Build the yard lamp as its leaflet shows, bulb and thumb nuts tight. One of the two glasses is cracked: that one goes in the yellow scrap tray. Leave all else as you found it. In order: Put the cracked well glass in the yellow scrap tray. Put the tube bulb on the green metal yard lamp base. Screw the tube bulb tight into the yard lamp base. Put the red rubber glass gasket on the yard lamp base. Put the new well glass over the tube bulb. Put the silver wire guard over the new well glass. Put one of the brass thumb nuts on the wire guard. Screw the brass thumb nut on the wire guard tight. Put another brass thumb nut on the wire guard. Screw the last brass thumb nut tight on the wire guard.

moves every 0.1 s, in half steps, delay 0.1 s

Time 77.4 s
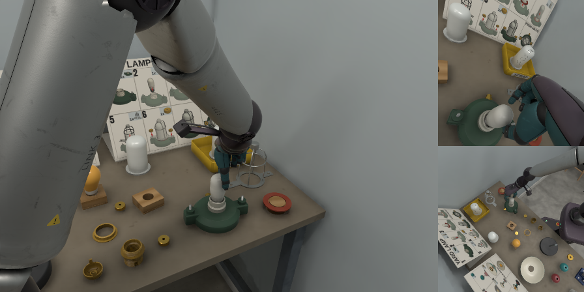C530 R510611406500600501497499600026t507517624i516572625m507545569r490541563l478541556e483502319

Rt490507501i516495500
Rt488509500i514492500
Rt495510500i507491499
Rt503512500i498489498
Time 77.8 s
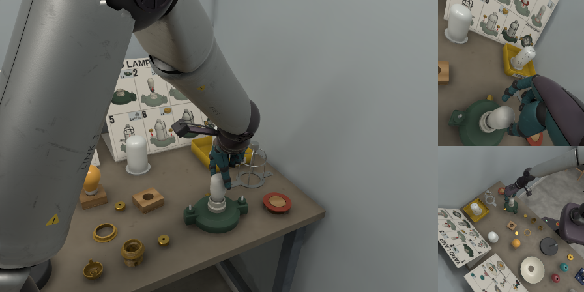C530 R509611406500600500497500600012t495526624i533563625m507545569r490541563l478541556e483502319

Rt510514500i493487497
Rt512510500i493490498
Ri496495499
Rt510506499i496496498
